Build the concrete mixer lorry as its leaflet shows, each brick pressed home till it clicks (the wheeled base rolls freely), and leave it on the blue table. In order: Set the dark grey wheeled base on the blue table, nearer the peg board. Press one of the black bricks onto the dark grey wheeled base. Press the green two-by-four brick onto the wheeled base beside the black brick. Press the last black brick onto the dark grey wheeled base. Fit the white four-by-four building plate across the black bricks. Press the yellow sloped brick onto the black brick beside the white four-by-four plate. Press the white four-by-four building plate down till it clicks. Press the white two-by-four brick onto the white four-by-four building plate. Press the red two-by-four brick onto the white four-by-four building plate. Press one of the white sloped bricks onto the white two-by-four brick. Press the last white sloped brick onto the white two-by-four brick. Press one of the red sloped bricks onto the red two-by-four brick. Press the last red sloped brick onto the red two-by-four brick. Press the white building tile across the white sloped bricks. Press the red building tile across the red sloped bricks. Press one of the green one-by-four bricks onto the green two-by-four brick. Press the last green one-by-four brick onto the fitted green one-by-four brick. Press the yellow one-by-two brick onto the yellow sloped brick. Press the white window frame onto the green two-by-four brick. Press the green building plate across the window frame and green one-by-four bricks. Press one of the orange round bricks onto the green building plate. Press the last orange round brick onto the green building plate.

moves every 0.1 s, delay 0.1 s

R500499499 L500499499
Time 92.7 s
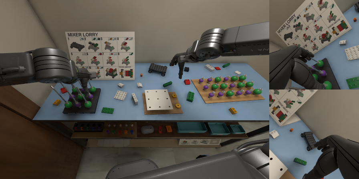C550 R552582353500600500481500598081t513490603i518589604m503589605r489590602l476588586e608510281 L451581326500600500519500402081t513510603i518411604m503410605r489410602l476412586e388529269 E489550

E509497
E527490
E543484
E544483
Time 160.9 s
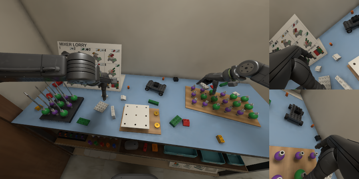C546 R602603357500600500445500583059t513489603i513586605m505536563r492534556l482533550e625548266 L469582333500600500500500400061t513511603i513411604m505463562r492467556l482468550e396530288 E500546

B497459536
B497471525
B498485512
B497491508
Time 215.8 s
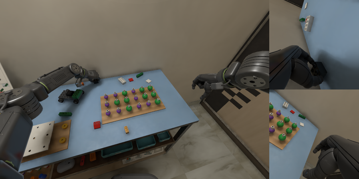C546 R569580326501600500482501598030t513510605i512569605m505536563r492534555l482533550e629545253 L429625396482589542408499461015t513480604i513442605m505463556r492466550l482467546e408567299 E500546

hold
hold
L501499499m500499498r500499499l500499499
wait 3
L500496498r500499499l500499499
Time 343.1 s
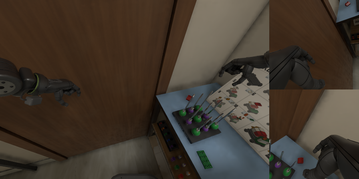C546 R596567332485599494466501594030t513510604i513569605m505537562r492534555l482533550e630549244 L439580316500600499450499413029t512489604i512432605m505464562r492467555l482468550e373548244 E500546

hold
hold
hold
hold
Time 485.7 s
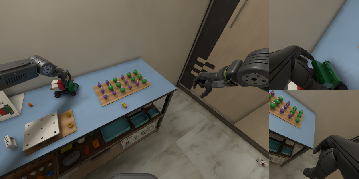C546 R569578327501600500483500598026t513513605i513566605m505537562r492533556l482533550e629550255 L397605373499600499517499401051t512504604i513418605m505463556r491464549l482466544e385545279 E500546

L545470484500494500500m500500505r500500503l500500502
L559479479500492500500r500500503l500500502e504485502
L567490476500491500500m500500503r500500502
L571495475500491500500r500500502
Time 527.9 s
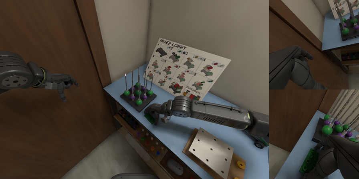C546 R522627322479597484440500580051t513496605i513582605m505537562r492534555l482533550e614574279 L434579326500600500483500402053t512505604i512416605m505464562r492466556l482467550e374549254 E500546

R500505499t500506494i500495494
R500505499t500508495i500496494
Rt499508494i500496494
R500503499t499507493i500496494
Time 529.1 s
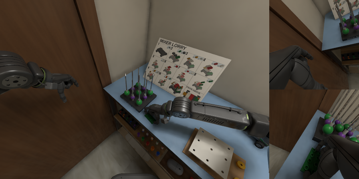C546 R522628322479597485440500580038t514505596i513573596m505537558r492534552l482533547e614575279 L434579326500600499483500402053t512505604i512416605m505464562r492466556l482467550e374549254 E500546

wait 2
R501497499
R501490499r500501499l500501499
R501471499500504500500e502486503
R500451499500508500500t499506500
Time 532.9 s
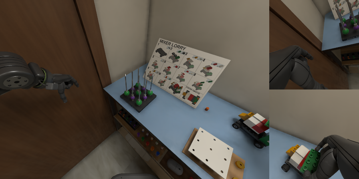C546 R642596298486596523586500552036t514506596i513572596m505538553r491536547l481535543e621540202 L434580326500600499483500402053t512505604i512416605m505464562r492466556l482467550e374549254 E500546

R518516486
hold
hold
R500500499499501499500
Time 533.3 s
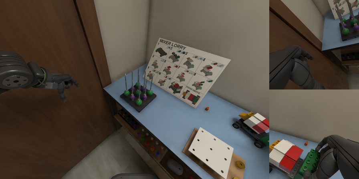C546 R651600293488596524591501541036t514506596i513572596m505538553r491536547l481535543e620541199 L434579326500600500483500402053t512505604i512416605m505464562r492466556l482467550e374549254 E500546

hold
hold
hold
R500501499505499502500
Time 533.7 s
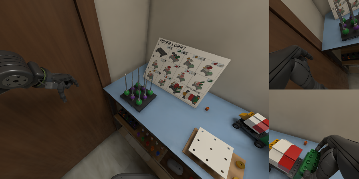C546 R651601292489597524591500541036t514506596i513572596m505538553r491536547l481535543e620541200 L434579326500600500483500402053t512505604i512416605m505464562r492466556l482467550e374549254 E500546

R500503499510498504500
R501504499513497506500
R501504499514497507500
R500505499
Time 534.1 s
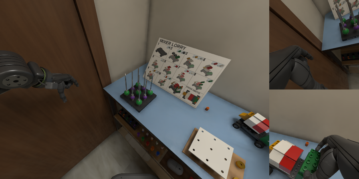C546 R651601293486594530591500542036t514506596i513572596m505538553r491536547l481535543e619541198 L434579326500600499483500402053t512505604i512416605m505464562r492466556l482467550e374549254 E500546

R500505499506499503500
R499506499
R500506499
R500506499
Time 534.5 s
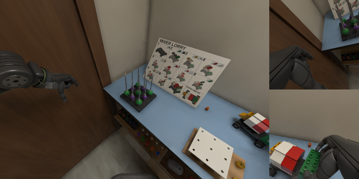C546 R651603293481591538590500544036t514506596i513572596m505538553r491536547l481535543e618543196 L434579326500600500483500402053t512505604i512416605m505464562r492466556l482467550e374549254 E500546

R500505500
R499506500
R499507500
R500508500
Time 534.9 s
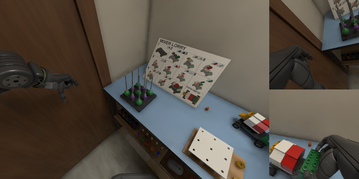C546 R651604293481590538590500544037t514506595i513572596m505538553r491536547l481535543e619543196 L434579326500600500483500402053t512505604i512416605m505464562r492466556l482467550e374549254 E500546

R500510499
R500511499
R500512500t497506501
R500513500
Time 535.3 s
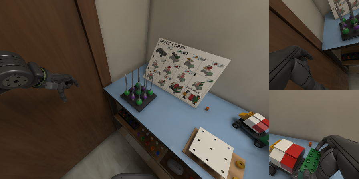C546 R651605293481590539590500544036t515506595i514573595m505538553r491536547l481535543e619544197 L434579326500600500483500402053t512505604i512416605m505464562r492466556l482467550e374549254 E500546

R500513500t498506500i500493499
hold
hold
hold
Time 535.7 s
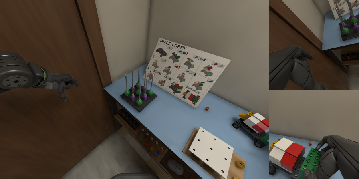C545 R651606293482590539590499544037t516506594i514573594m505538553r491536547l481535543e620544197 L434579326500600500483500402053t512505604i512416605m505464562r492466556l482467550e375549255 E500546

R501511500
hold
hold
R501505500t498502501i499497501
R501500500t500501500i500500501
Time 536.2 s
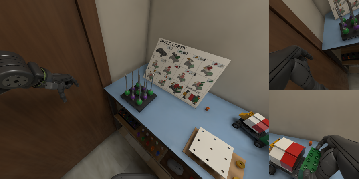C545 R651606293482590539590499544037t516506594i515573593m505538553r491536547l481535543e620544197 L434579326501600500483500402053t512505604i512416605m505464562r492466556l482467550e375549255 E500546

R500499501t500499501i500501501
Rt500498503i500502503
R500499500t499498504i500503504
Rt499497504i500504504
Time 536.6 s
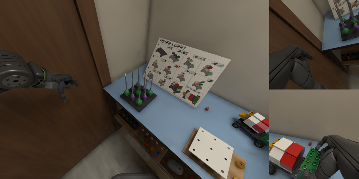C546 R651606293481590538590500544038t517505595i515574594m505538553r491536547l481535543e619543196 L434579326500600500483500402053t512505604i512416605m505464562r492466556l482467550e374549254 E500546

Rt499493508i500507509m500499503r500500501l501499502
Rt498492507i499505508m500499506r500498505l501498503
R500496500t498494506m500499506r500499504l500499504
R500492500t497497502i498501502m500500505l500499502
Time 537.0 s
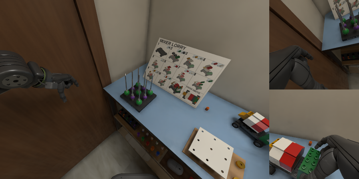C546 R651606293481590538590501544049t516498603i514583604m505537556r491535549l482534544e619543196 L434579326500600500483500402053t512505604i512416605m505464562r492466556l482467550e374549254 E500546

R499486499m500500504r500498503l500500501
R499481499r501498503l500500501
R500476499e496496494
R500474499l501500501e496495495
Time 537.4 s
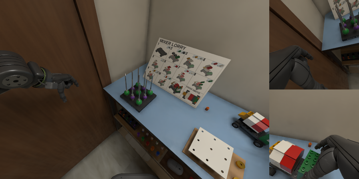C546 R651602293481590538590500544053t513495605i513584605m505537562r492533553l482533547e618542196 L434579326500600500483500402053t512505604i512416605m505464562r492466556l482467550e374549254 E500546

R500479499r500501502l501500503
hold
Rl500500502
hold
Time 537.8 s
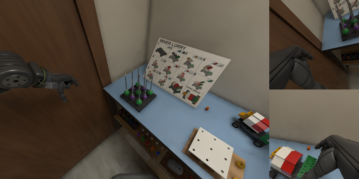C546 R651596293481590538590500544053t513495605i513584605m505537562r492533555l482533549e617541195 L434579326500600500483500402053t512505604i512416605m505464562r492466556l482467550e374549254 E500546

hold
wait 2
Rt500498499i500502499
Rt500496499i500504499
Rt500495499i500505499
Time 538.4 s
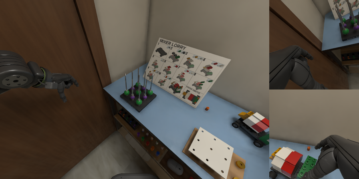C546 R651595293481590538590500544054t513494605i513585605m505537562r492534556l482533550e617540195 L434579326500600500483500402053t512505604i512416605m505464562r492466556l482467550e374549254 E500546

Rt500496499
hold
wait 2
R490488510498495499500t500502501i500497501
R479478521495491497500t500508501i500491501
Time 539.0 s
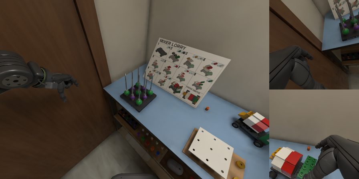C546 R651595293481590538590500544060t513490603i513587604m505537562r492534556l482533550e617540195 L434579326500600500483500402053t512505604i512416605m505464562r492466556l482467550e374549254 E500546

R466477534492487495500t500511501i500488501
R457484543491485494500t500512501i500489500
R452491549491484494500i500491499
R449496551491484494500i500490499
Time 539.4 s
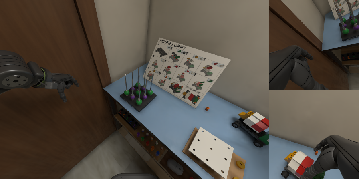C546 R641589303481594528583500555041t513501606i513574606m505537562r492534556l482533550e621539201 L434579326500600500483500402053t512505604i512416605m505464562r492466556l482467550e374549254 E500546

R449498552492484493500t500503498i500489500
R448500551492485493500t500507499i500495500
R448504551493485492500t500509499i500495500
R449509549493485492500t500511500i500496500
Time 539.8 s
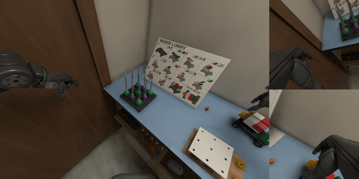C546 R625589319484598516573501568030t513508605i513564605m505537562r492534556l482533550e628542218 L434579326500600500483500402053t512505604i512416605m505464562r492466556l482467550e374549254 E500546

R453522545494484492500t500501500i500498500
R459534540494484492500t500504500i501493499m500500499r500500499l500500499
R469547530494485492500i500499500m500500501r499500500l500499500
R478553520495486492500t500505500
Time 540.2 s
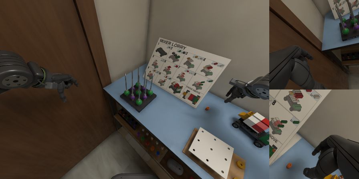C546 R611596333491599506560500580021t513514604i513559605m505537562r492534555l482533550e631550238 L434579326500600500483500402053t512505604i512416605m505464562r492466556l482467550e374549254 E500546

R487551510496488492500t500501500i500501500m500500501l500500501
R493544504497490494500t500505499i500495499m500500499r500500499l500500499
R497529500498493496500t500502500i499500500m500500499r501500500l501500500
Rt500503500i500499500
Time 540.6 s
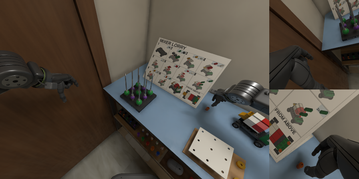C546 R607610336498600501551500586018t513517604i513559605m505536562r491533556l482533550e630556247 L434579326500600500483500402053t512505604i512416605m505464562r492466556l482467550e374549254 E500546

R500506499t500500501i500503501m500500501
hold
hold
hold
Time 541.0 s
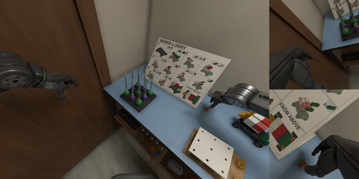C546 R607614336500600500548500588017t513519605i513560606m505536563r492533556l483532550e630557248 L434579326500600500483500402053t512505604i512416605m505464562r492466556l482467550e374549254 E500546

hold
hold
hold
R500498499
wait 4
R500508500
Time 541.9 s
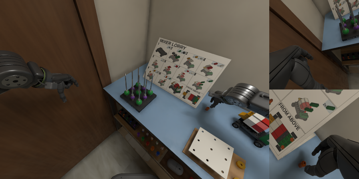C546 R607614336500600500548500588017t513519605i513560606m505536563r492533556l483532550e630557248 L434579326500600500483500402053t512505604i512416605m505464562r492466556l482467550e374549254 E500546

R500517499500500499500
R500525499
R500526499
R499522499
